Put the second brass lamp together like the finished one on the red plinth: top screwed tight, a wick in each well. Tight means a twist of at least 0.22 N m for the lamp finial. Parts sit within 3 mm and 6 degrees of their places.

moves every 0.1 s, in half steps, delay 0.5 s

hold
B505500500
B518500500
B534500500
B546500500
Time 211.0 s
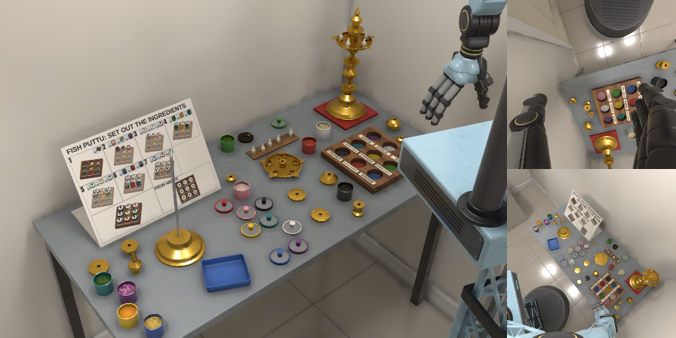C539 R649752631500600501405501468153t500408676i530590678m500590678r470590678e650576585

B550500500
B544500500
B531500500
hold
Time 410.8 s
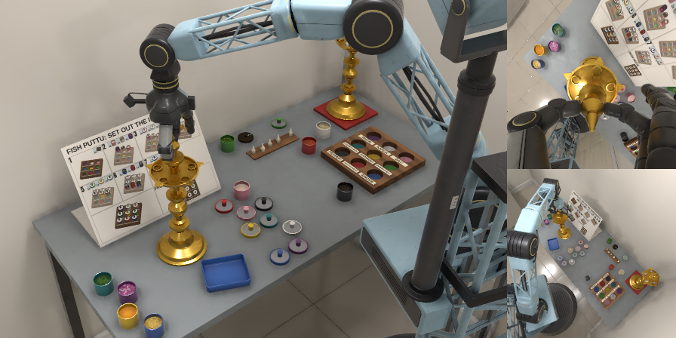C539 R449733556500600500532500595032t500472658i530594676m500528659r470596676e558637533

R499502496500488500500m500499500r500501500
R499504496500436500500t500498500m500499500
R500504498500408500500m500500499
R500502500500402502500t500495501i500504498m500501500r500503498
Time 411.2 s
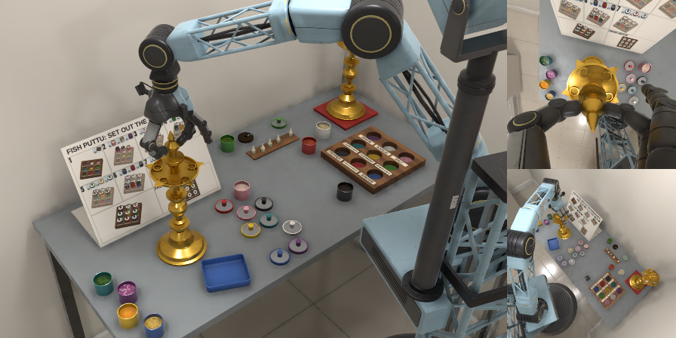C539 R448733556500600500578500563033t500473658i530594676m500528659r470595676e557637529

R500502500500402502500m500502500
R500502500500404502500t500496500
R502500500500404500500
R502500502498404500500r500501500
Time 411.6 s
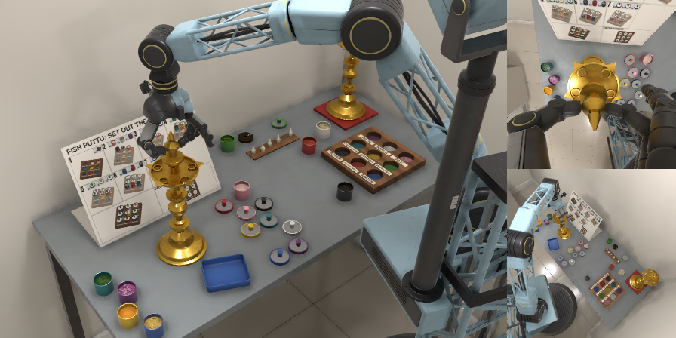C539 R448733556500600500560500580037t500471657i530594676m500531660r470596676e557637531

R502500502498406500500t500499500
R502500502500406502500i500505498r500505498
R502500500500406502500t500499500i500512494m500499500r500514492
R502498502500406502500t500499500i500519488r500518489
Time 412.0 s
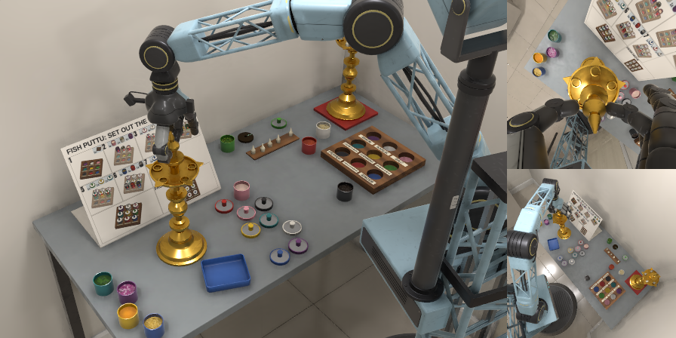C539 R448734556500600501504500600043t500467658i530598674m500533660r470598674e559637536

R499500504498406500500i500518488r500516489
R498500502498406500500i500514490r500511491
R500498500500406500500i500509494
R502498500500406502500i500505496r500505496
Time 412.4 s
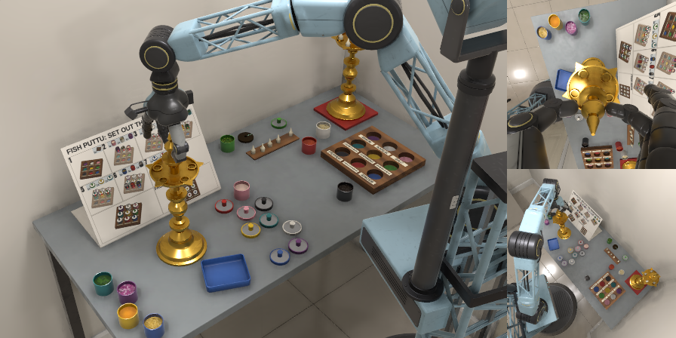C539 R448734556500600500440499580044t500467658i530600673m500533660r470602673e560637542

R502500500498406502500
R500502502498406500500
R498500500500406500500r500505496
R498498498500406502500
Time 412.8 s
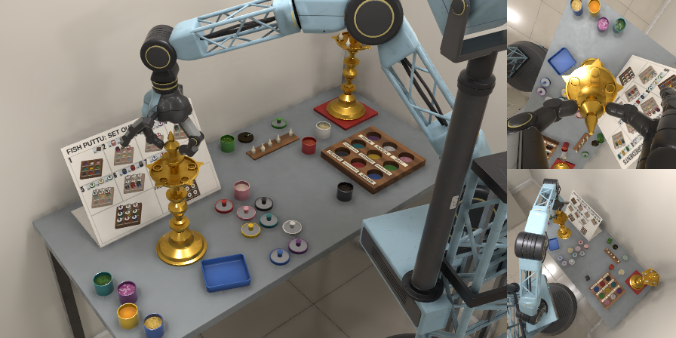C539 R448734557500600500403500525044t500466658i530621660m500533660r470618663e560639547

R502500500500406502500
R502502502500406500500t500499500
R500500500500406500500
R500498498498406502500
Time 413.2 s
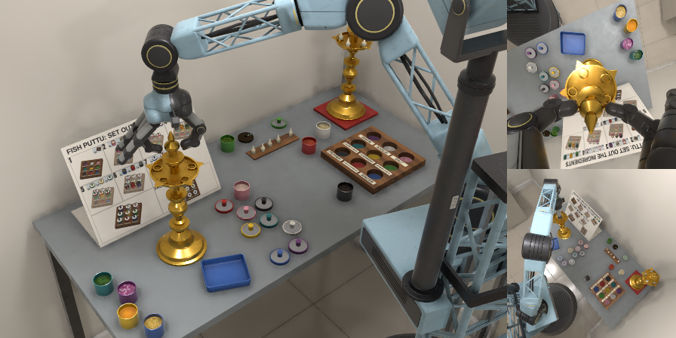C539 R448734556500600500413500451044t500466658i530624657m500532660r470622659e560641553

R500498500498406502500
R500502500500406500500
R500500498500406500500
R502500498500406502500
